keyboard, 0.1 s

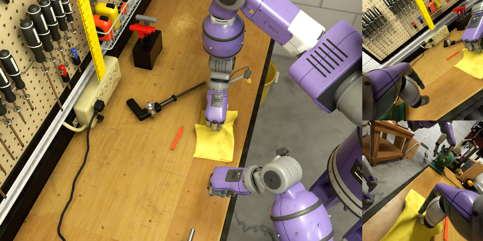R 102 1013 731, 0 100 0, -20 0 -98, 0, tips 15 31 124, 17 46 124, 6 45 63, -10 44 55. L 92 922 462, -9 100 3, 94 9 -34, 10, tips 15 -29 124, 15 -64 125, 7 -44 74, -10 -40 66. Camera 1062, -1 80 60, 100 2 0

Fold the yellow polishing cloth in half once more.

R> r12 s2 L> x1
